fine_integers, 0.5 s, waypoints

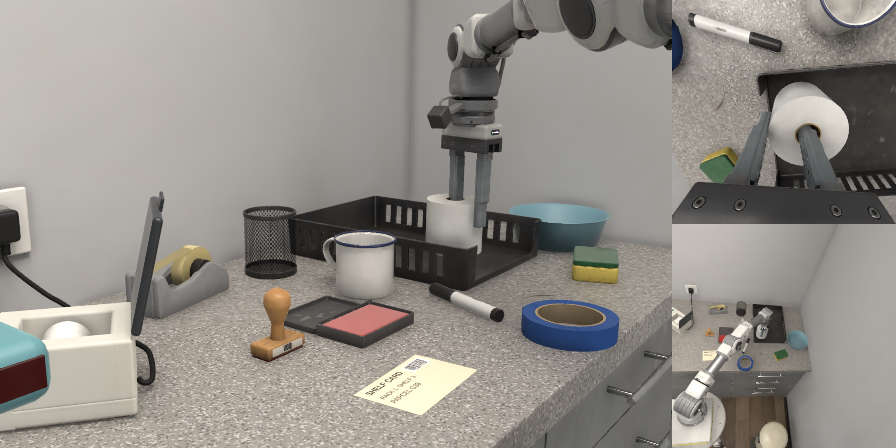R 587 -409 99, 1 -1 -100, 99 -17 1, 32. Camera 58 560 333, 61 -76 -22, -78 -63 0
58747,-40858,9856,23925,20135,66,3239

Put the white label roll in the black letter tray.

58723,-40816,6450,23951,20140,41,0
